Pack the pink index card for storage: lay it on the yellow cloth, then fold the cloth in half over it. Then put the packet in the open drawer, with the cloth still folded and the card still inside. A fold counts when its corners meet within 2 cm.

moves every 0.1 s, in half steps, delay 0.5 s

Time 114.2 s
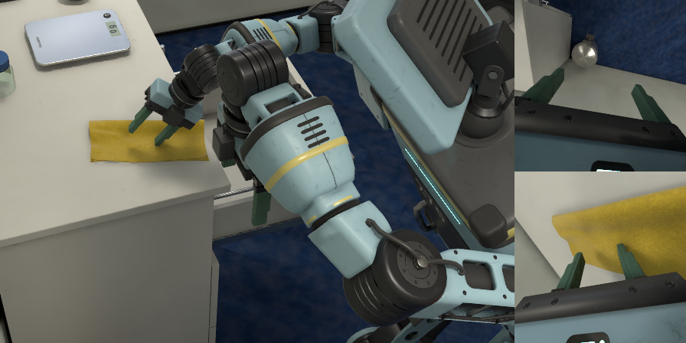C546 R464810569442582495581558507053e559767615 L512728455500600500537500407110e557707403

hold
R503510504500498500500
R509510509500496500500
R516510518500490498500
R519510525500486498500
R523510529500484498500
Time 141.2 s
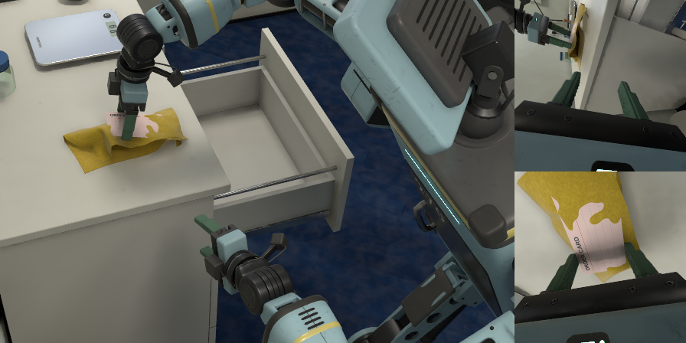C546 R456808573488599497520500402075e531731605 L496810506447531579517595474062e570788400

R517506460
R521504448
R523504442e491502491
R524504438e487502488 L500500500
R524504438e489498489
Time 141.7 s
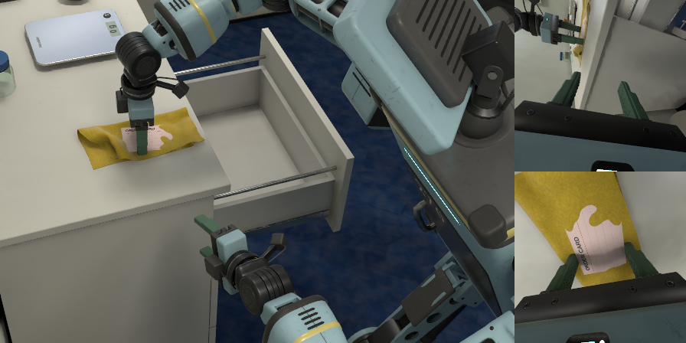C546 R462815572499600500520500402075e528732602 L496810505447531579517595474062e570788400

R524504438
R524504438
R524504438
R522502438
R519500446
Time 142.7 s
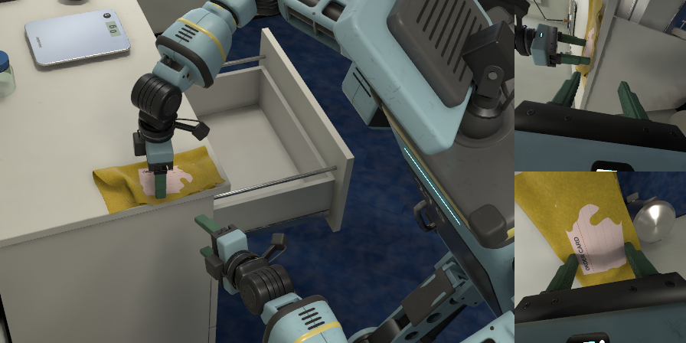C546 R475815540500600500520500402075e520729594 L496810505447531579517595474062e570788400

R493460507495500526500
R496472503496500520500
R498486502
R498496500500500504500
R498500500
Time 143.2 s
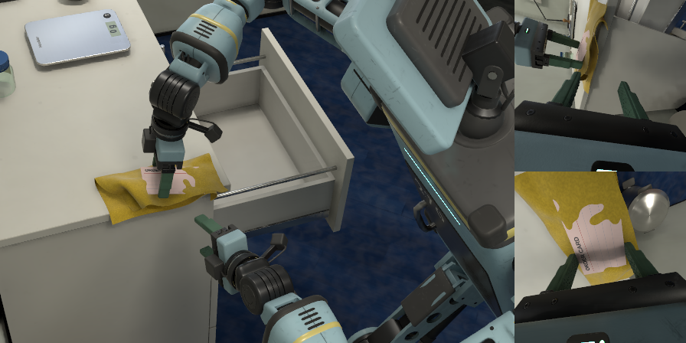C546 R475806538482598496520500402075e526727600 L496810505447531579517595474062e570788400

hold
hold
hold
hold
hold
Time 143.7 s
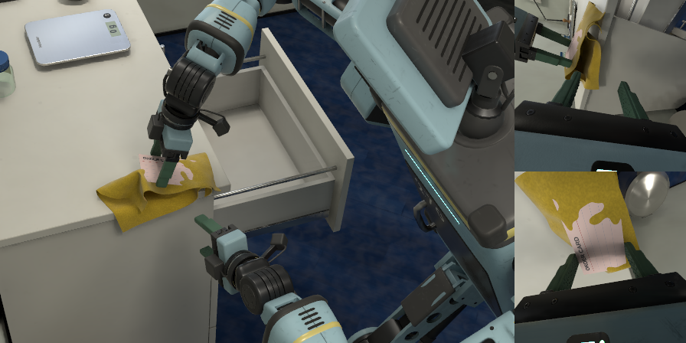C546 R474803538473596494520500402075e530728603 L496810505447531579517595474062e570788400

hold
L490508517504500502497
L480516534505498505494
L469526553509498505500
L462528564511498507500
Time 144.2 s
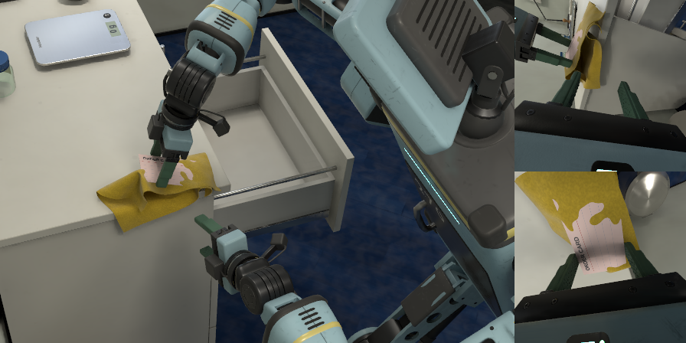C546 R474803539473596494520500402075e530728603 L496810506447531579517595474062e570788400

L464520562509498507500
L471512555
L476504549
L478500546
L483500536
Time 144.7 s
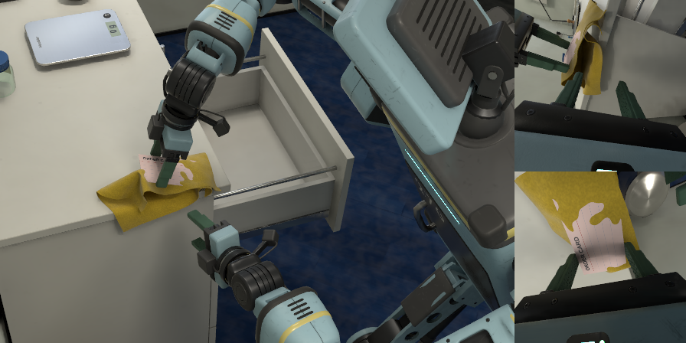C546 R474803538473596494520500402075e530728603 L490815516445523580513597481056e567788413

L487500525
L492502513
hold
hold
hold
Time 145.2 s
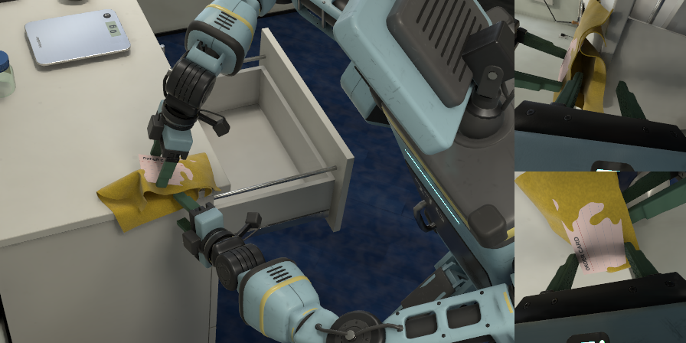C546 R474803539473596494520500402075e530728603 L483817529445521581511598483056e561780429

L500498500500500500479
L500496500500500500460
L500496500
L500498500500500500463
L500498500
L500498500
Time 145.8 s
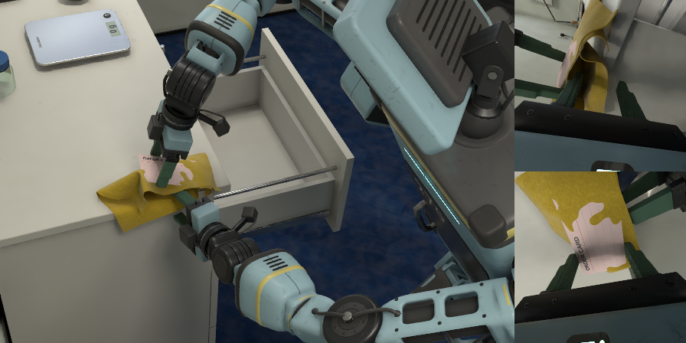C546 R474803539473596494520500402075e530728603 L482817530445521581511598483056e560779432

L500498500
hold
hold
hold
hold
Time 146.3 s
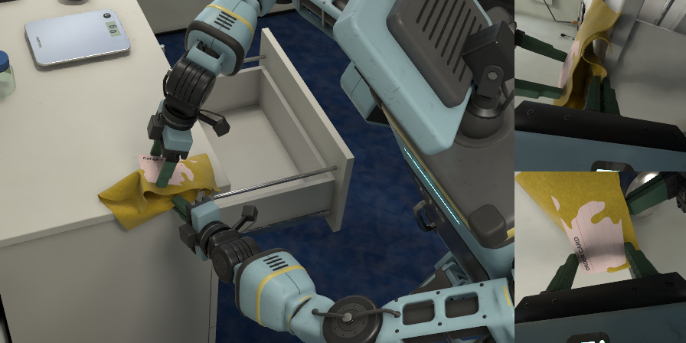C546 R474803538473596494520500402075e530728603 L482816530445521581512598483002e560779431

R497500508
R494502515500500498500
R489502523500500496500e507510509
R486504529
R486504533500500496500
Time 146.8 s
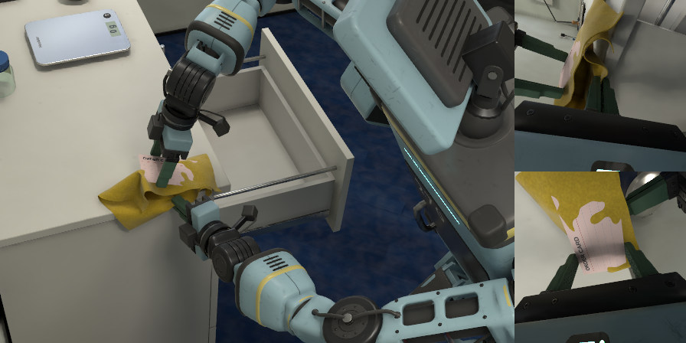C546 R474803538473596494520500402075e530728603 L482816530445521581511598483002e560779431

R486502531500500496505
R484502530
R486504531502500498500
R489504525
R492502519500500498500
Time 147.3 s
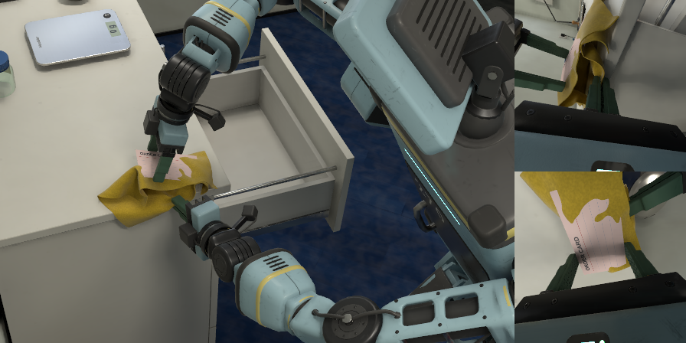C546 R472803543475597495520500402075e531730605 L482816530445521581512598483002e560779431

R495500509
hold
hold
hold
hold
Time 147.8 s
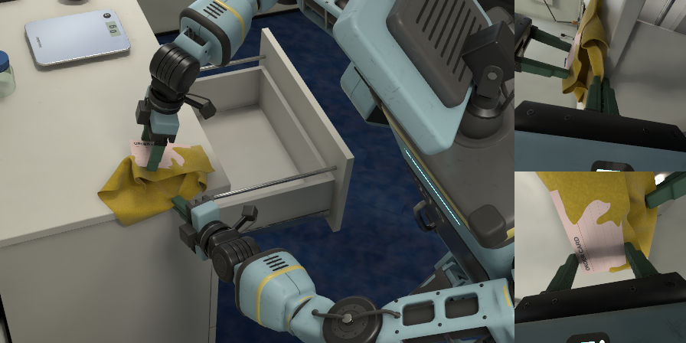C546 R468804551477597495521500402075e533731607 L482816530445521581511598483002e560779431

R497500506
R495502511500500498500
R491502521
R491502527500500498500
R488502533500500498500
R486504534500500498500
R486504534500500498500
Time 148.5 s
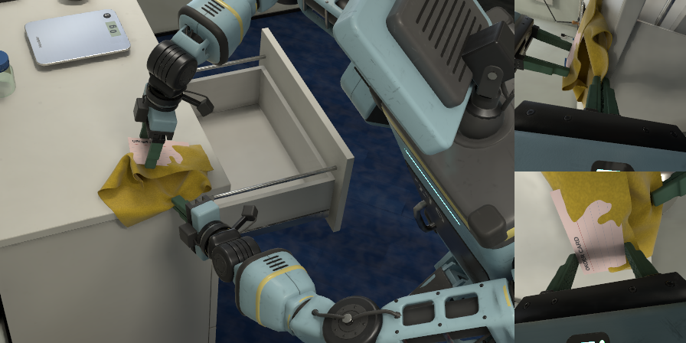C546 R467804553478597495521500402075e533731607 L482816530445521581511598483002e560779431

R486502534502500496500
R486500534
R486502533500500498500
R486502533500500498500
R486502531
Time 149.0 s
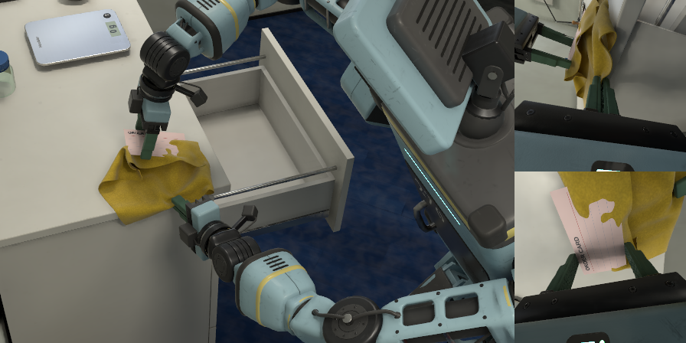C546 R464805561480598495521499402075e535731608 L482816530445521581511598483002e560779431

R489502523
R494502515500500498500
hold
R500500502
hold
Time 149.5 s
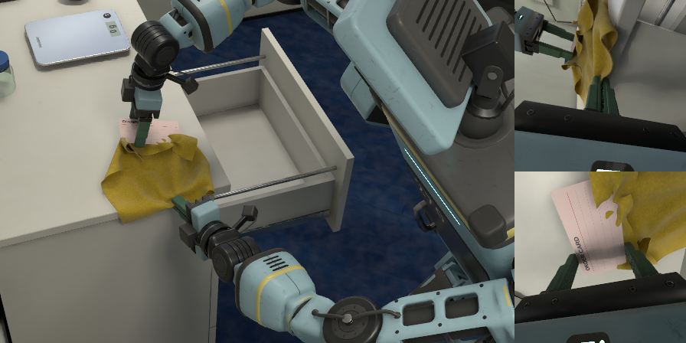C546 R460805570482598496521500402075e535731608 L482816530445521581511598483002e560779431

hold
hold
hold
hold
hold
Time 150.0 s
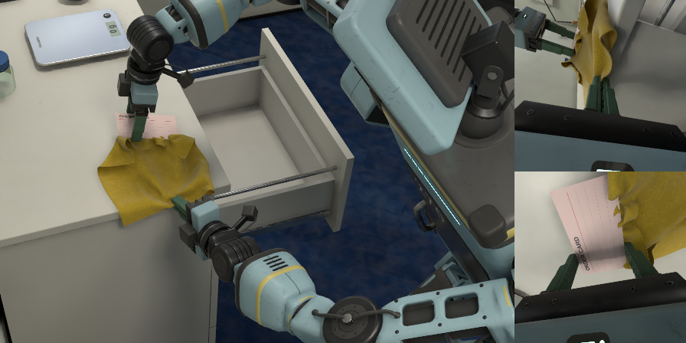C546 R459806573483599496521500402075e535731608 L482816530445521581511598483002e560779431

hold
hold
R497502508
R494502515500500498500
R491504525
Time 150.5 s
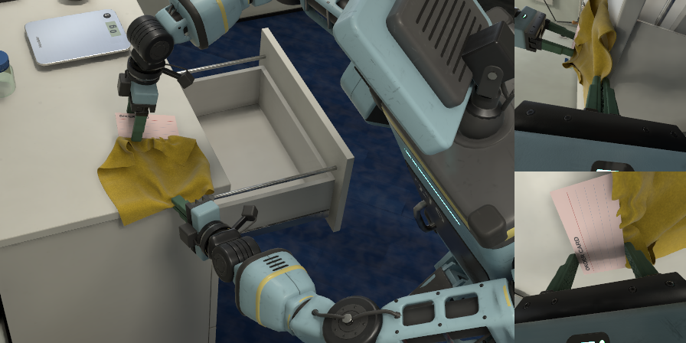C546 R459806573483599496521500402075e535731608 L482816530445521581511598483002e560779431

R486504533500500496500
R485504536
R485504536502500496500
R485506536502500496500
R486504534500500496500
R486504534500500496500e491506493
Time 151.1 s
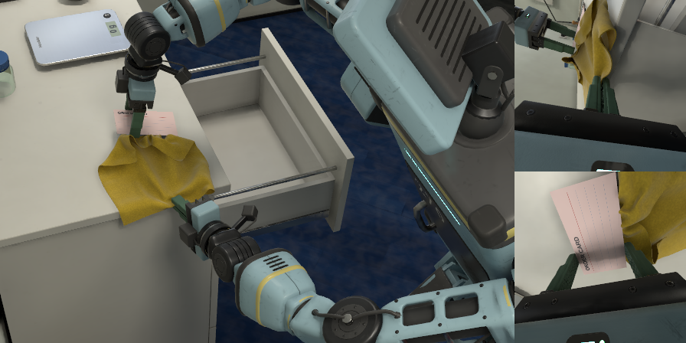C546 R457806578485599496521499402075e534731607 L482816530445521581511598483002e560779431

R485504536 Le504504500
R487504537502500496500
R486504534
R490508529500500496500
R492502519
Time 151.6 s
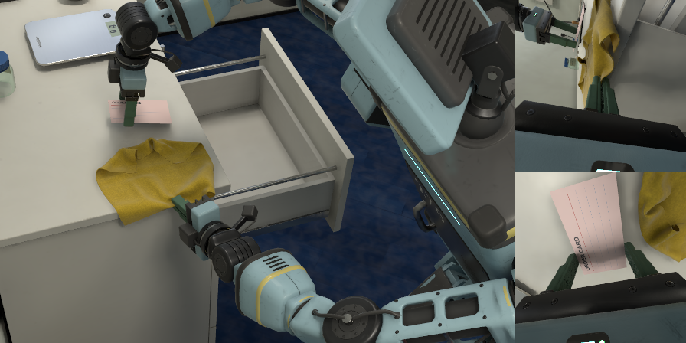C546 R453807586488599497521500402075e532731606 L482816530445521581511598483002e560779431

R495500509
hold
hold
hold
hold
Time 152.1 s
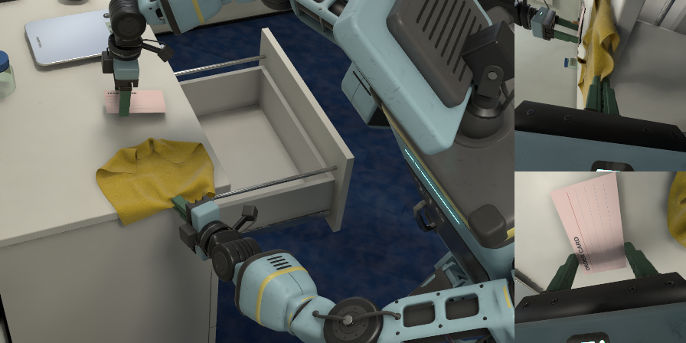C546 R450809595491600498521499402075e528731602 L482816530445521581511598483002e560780431

hold
R514502520500496498500
R527506544503490494500
R537510561503488492500
R540510567503486492500
R542510572503484492500
R540510567503484492500
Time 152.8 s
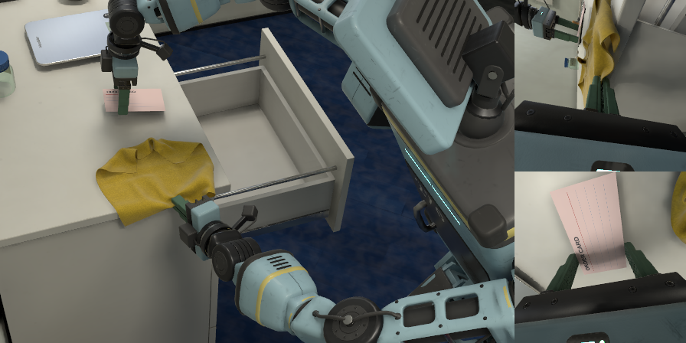C546 R451809597492600498522500402075e529732603 L482816530445521581511598483002e560780431

R528514548501490494500
R517518526
R506518513
R503516504500498500514
R500510500500498500512
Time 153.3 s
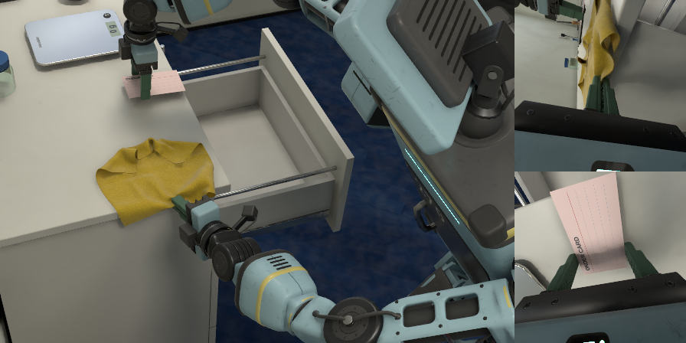C546 R461811615499600500535500406075e535734608 L482816530445521581511598483002e560780431

hold
hold
R500500500
hold
hold
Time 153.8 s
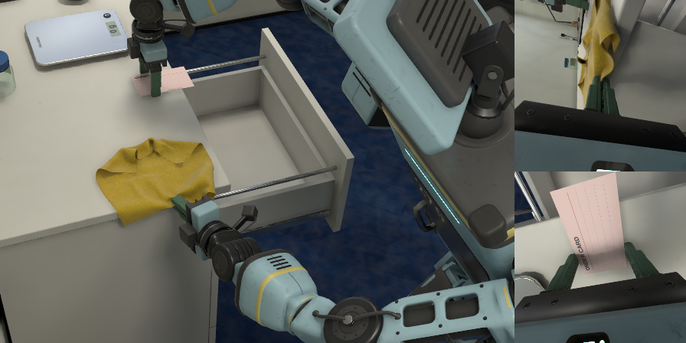C546 R464816619500600499537499407087e535735608 L482816530445521581511598483002e560780431

R500490500
R500480498
R501462492
R502446482500500500495
R505436462500502500500
R507438442500504500489
R508446420500506500500
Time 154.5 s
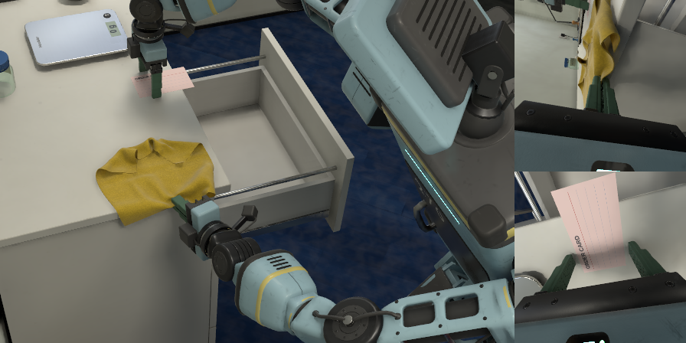C546 R463814619500600500537500407087e536735609 L482816530445521581511598483002e560780431

R508458406500508500487e503498504
R507464398500510498500e492494497
R507466396500510498488e485488492
R507464392500510500500e480484485
R509466394498510500488
